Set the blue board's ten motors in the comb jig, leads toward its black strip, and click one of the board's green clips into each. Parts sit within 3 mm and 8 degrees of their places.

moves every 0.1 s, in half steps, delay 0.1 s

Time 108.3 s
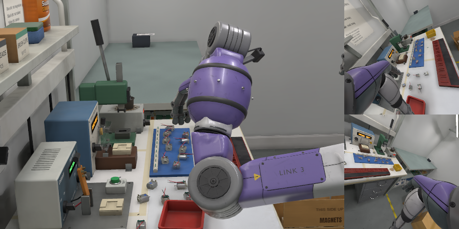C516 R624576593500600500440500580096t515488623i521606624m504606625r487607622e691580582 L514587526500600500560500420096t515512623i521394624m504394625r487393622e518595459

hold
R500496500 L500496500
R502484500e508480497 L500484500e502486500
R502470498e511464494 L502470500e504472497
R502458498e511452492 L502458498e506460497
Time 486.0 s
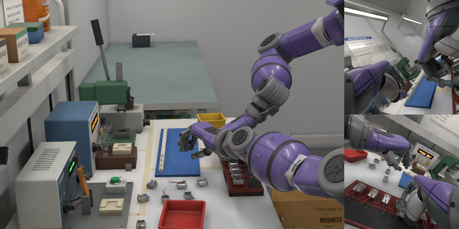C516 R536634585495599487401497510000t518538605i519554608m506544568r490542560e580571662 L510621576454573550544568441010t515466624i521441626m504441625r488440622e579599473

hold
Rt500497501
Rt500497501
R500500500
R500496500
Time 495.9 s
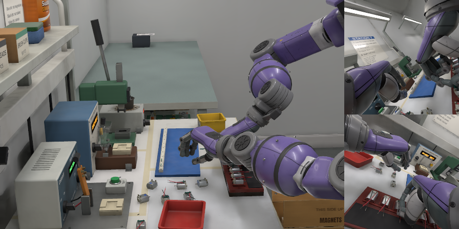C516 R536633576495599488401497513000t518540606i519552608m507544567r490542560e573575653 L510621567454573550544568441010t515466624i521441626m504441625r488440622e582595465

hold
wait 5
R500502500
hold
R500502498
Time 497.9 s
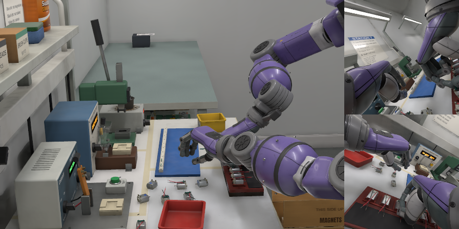C516 R536634576495599488401497513000t518540606i519552608m507544567r490542560e573575653 L510621567454573550544568441010t515466624i521441626m504441625r488440622e582595465

Rt500501499i500499499
Rt500499500i500501500m500500499
Rm500500499
Rt500498500i500502500
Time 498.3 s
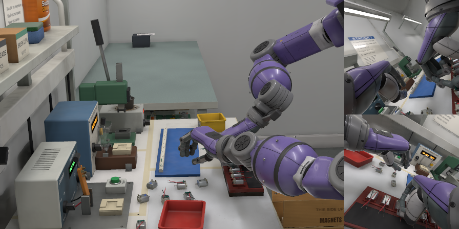C516 R536634576495599488401497513000t518539606i519552608m507544567r490542560e573575653 L510621567454573550544568441010t515466624i521441626m504441625r488440622e582595465

Rt500497500i500503500
Rt500496500i499504501
Ri499505501
Rt500499500i499505501
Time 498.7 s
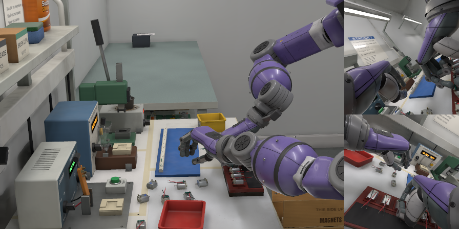C516 R536634575495599488401497513000t518536606i519555608m507544567r490542560e573575653 L510621567454573550544568441010t515466624i521441626m504441625r488440622e582595465

hold
Ri500503501
R500498500
R500494500
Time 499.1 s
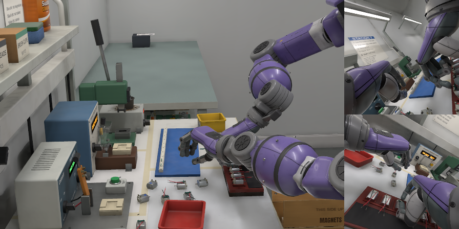C516 R536634575495599488401497513002t518535606i519559609m507544567r490542560e573575653 L510621567454573550544568441010t515466624i521441626m504441625r488440622e582595465

R498490500m500500503r500499502
R496492501500498500500i500499499m500500505r500499504
R490496500m500500505r500499505
R484500501m500500504
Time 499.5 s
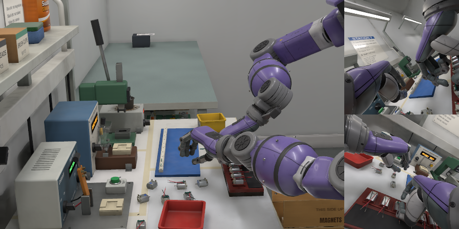C516 R535633576495599488401497512001t518535606i519559608m507544572r490540564e572574653 L510621567454573550544568441010t515466624i521441626m504441625r488440622e582595465

R484502499r500500502
R492506499
R498508500
R500510500
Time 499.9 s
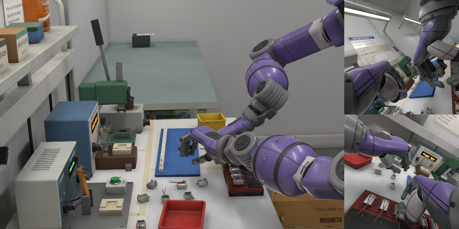C516 R533634575495599488401497512001t518535606i519559608m507544574r490540566e572574653 L510621567454573550544568441010t515466624i521441626m504441625r488440622e582595465

hold
R502504500
hold
Rt500499501
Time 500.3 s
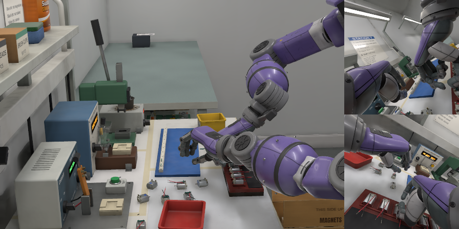C516 R533634575495599488401497512000t518536605i519559608m507544574r490540566e572575653 L510621567454573550544568441010t515466624i521441626m504441625r488440622e582595465

hold
R500500500t500499502 L500500498
R500498500 L499500496
R500490500 L499500494
R500482500t500499501 L500500490
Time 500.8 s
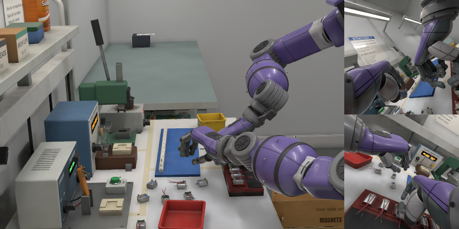C516 R533633575495599488401497512001t518535607i519559608m507544574r490540566e572574653 L510621566454573550544568441010t515466624i521441626m504441625r488440622e583595465

R489474506 L500500488
R474470515t500500499e494472513 L500500486
R443472532e497462519 L500500486
R409480550e500458522 L500500486
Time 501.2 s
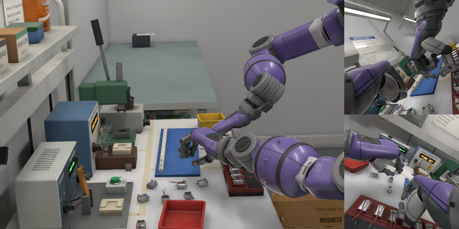C516 R530628577495599488401497512001t517535607i519559608m507544574r490540566e572572654 L510621564454573550544568441010t515466624i521441626m504441625r488440622e583594463

R387486562e501462520 L500500486
R384494567e498470511 L500502488
R382504567e492480501 L500500486
R382518567500502502500e484490489 L500500486
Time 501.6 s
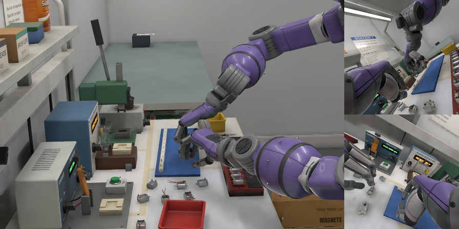C516 R507626590496599488401497512001t517535606i519559608m507544574r490540566e571564657 L510621561454573550544568441010t515466624i521441626m504441625r488440622e584593461

R400530556 L502500486
R432540538 L500500488
R463542521 L500502488
R487536506 L501500492
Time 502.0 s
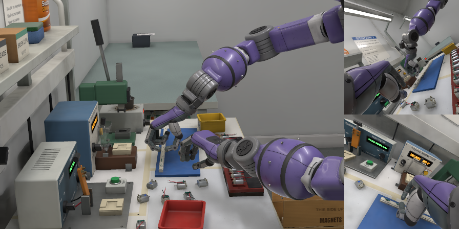C516 R489632600495599488401497513001t517535606i519559608m507544574r490540566e568564654 L510621558454573551544568441010t515466624i521441626m504441625r488440622e585592459

R498522500 L501500496
R502510500
hold
hold
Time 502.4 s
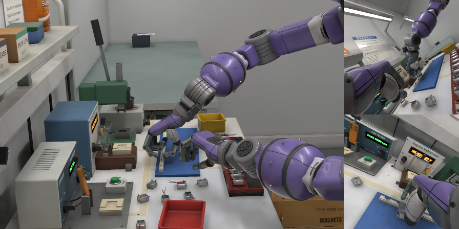C516 R488636600495599488401496513001t517535606i519559608m507544574r490540566e568566653 L511621557454573550544568441010t515466624i521441626m504441625r488440622e586592459

R500502500
R500506500
R500512500
R500512500
R500508500
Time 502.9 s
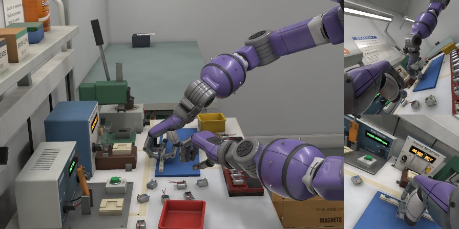C516 R488638600495599488401496513001t517535606i519559608m507544574r490540566e568567652 L511621557454573550544568441010t515466624i521441626m504441625r488440622e586592459

hold
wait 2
Rt500504500i500495500
hold
Ri500495500
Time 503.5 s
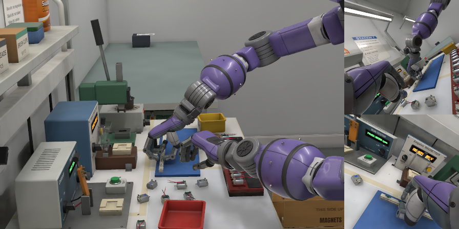C516 R488638600495599488401496513000t517537606i519556608m507544574r490540566e568567652 L511621557454573550544568441010t515466624i521441626m504441625r488440622e586592459

Rt500502500i501496500
Rt500503500
Rt500504500
Rt500500499i500498499
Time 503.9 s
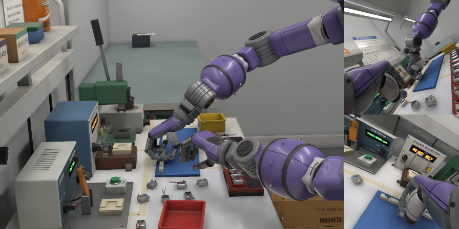C516 R488638600495599488401496513000t517540607i519552608m507544574r490540566e568567652 L511621557454573550544568441010t515466624i521441626m504441625r488440622e586592459

R500502500t500501498i500497498m500500498r500500498
Rm500500497r500500497
Rt501503499i501497499m500500497r500500497
Rm500500497r500500497
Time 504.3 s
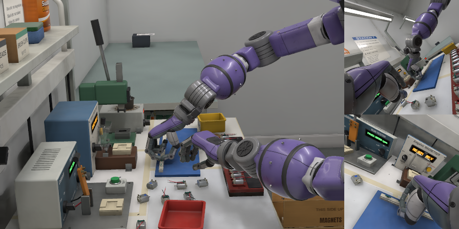C516 R488638600495599488401496513000t517539606i519552608m507544572r490540564e568567652 L511621557454573550544568441010t515466624i521441626m504441625r488440622e586592459

Ri500497499m500500497
Rr500501498
R500500498
R500498500
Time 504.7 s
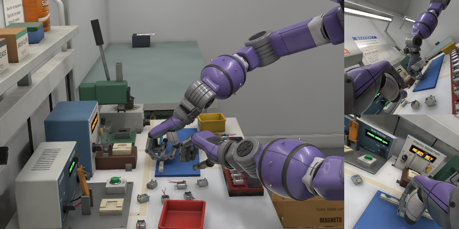C516 R488638600495599488401496513000t517539606i519551608m507544568r490541561e568567652 L511621557454573550544568441010t515466624i521441626m504441625r488440622e586592459

R500492500
R500486500
R505470495
R516452487e500474514
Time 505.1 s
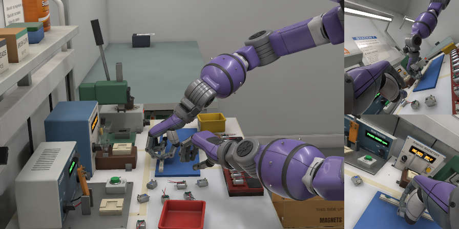C516 R488636600495599488401496513000t518539607i519551608m507544568r490541560e568566653 L511621557454573550544568441010t515466624i521441626m504441625r488440622e586592459

R536446473
R559458457500500498500
R575474444
R583488439
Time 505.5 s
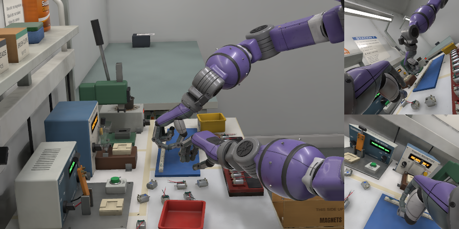C516 R495628595495599488401496513000t518539607i519551608m507544568r490541560e569563656 L511621557454573550544568441010t515466624i521441626m504441625r488440622e585592459

R583498441e501512494
R579500441e494510489
R581500439
R581502441
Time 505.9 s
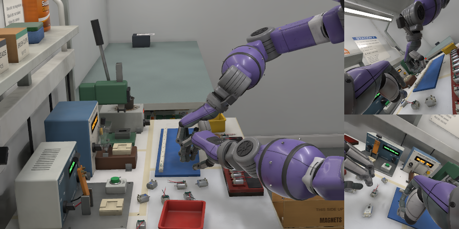C516 R514626582495599488401496513000t518539607i519551608m507544568r490541560e569566654 L511621557454573550544568441010t515466624i521441626m504441625r488440622e586592459

R581504441
R583512439e486534464
R570518447e487532462
R549524465500498500500
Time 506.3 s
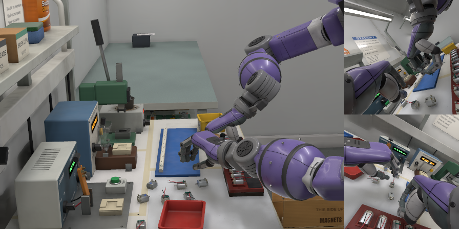C516 R529627571495599487401497513000t518539607i519551608m507544568r490541560e567572649 L511621557454573550544568441010t515466624i521441626m504441625r488440622e585592459

R529526481
R513524492
R502516498
R498510500
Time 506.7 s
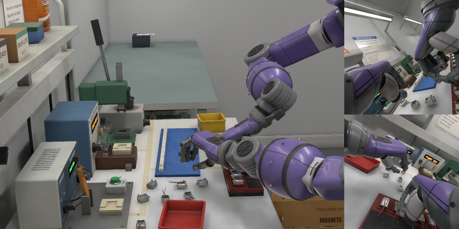C516 R536631566495599487401497512000t518540607i519551608m507544568r490541560e567577644 L511621557454573550544568441010t515466624i521441626m504441625r488440622e586592459

R500506500
hold
hold
hold
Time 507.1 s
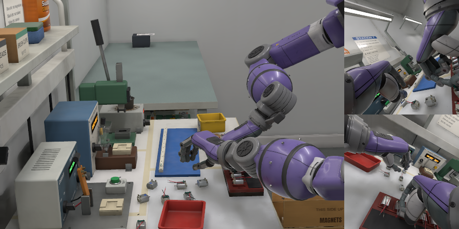C516 R536633566495599487401497512000t518540606i519551608m507544568r490541560e567577644 L511621557454573550544568441010t515466624i521441626m504441625r488440622e586592459

hold
hold
R498502502500504500500
R498504502500508500500
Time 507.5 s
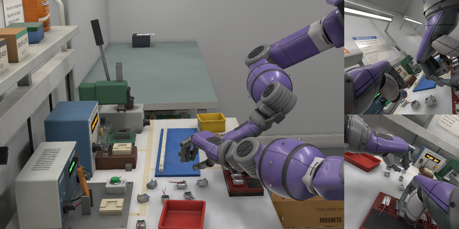C516 R536633566495599487401497512000t518540607i519551608m507544568r490541560e567577644 L511621557454573550544568441010t515466624i521441626m504441625r488440622e586592459

hold
R500500500
hold
hold
hold
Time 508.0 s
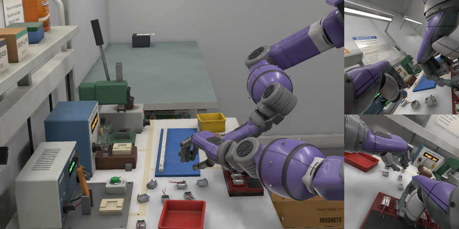C516 R536633566495599487401497516000t518540607i519551608m507544568r490541560e567578644 L511621557454573550544568441010t515466624i521441626m504441625r488440622e586592459

hold
R500502500
hold
R500502500
R500502500
hold
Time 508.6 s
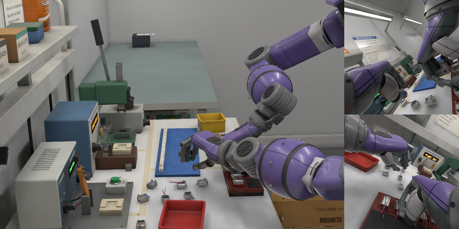C516 R536634566495599487401497516000t518540607i519551608m507544568r490541560e568578644 L511621557454573550544568441010t515466624i521441626m504441625r488440622e586592459

hold
R500502500
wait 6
R500502498
hold
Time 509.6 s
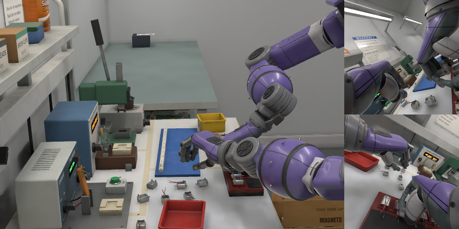C516 R536634566495599487401497516000t518540606i519551608m507544568r490541560e568578644 L511621557454573550544568441010t515466624i521441626m504441625r488440622e586592459

hold
hold
Rt500501499i500498499
Rt501500500i500499500
Rt500499500i500501500
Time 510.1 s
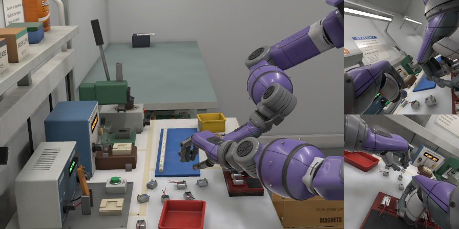C516 R536634566495599487401497516000t518539606i519551608m507544568r490541560e568578644 L511621557454573550544568441010t515466624i521441626m504441625r488440622e586592459

Rt500498500i500502500
Rt500497500i500503500
Rt500496500i499504500
Rt500494501i499506500
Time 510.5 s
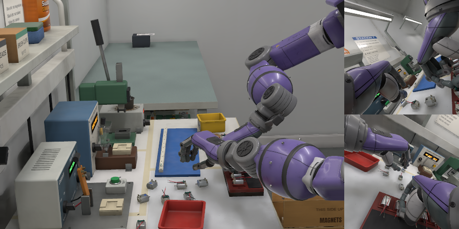C516 R536634566495599487401497516000t518538606i519553608m507544568r490541560e568578643 L511621557454573550544568441010t515466624i521441626m504441625r488440622e586592459

Rt500494501i499505501
Ri500502501
hold
R500500500t500497502i500499500
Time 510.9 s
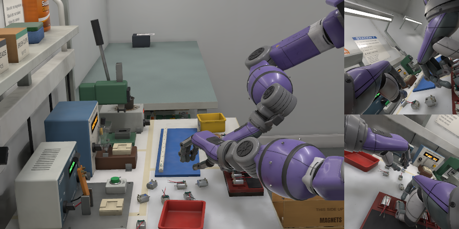C516 R536634566495599487401497516003t518533606i518558609m507544568r490541560e567578643 L511621557454573550544568441010t515466624i521441626m504441625r488440622e586592459

R500494500
R500492500
R496492501500498500500t500500501i500501500m500500501r500500501
R490496500500494500500t500504499m500500502r500499503
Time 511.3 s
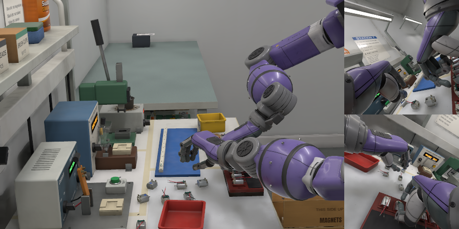C516 R536633566495599487401497515005t518531607i518558609m507544568r490541560e567578644 L511621557454573550544568441010t515466624i521441626m504441625r488440622e586592459

R482498499500494500500i500501499m499501503r500499504
R484502501500496500500m499500504r500499504
R492506499
R498508500m500500502
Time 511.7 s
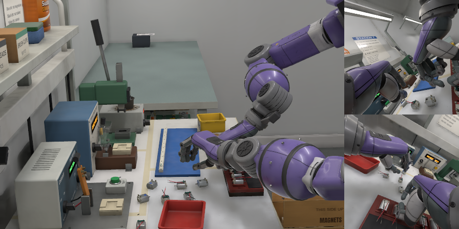C516 R533633566495599487401497512002t518535606i518559608m506544572r490540565e567577644 L511621557454573550544568441010t515466624i521441626m504441625r488440622e586592459

R500508500m500500502r500500501
R500506500
hold
R500504500
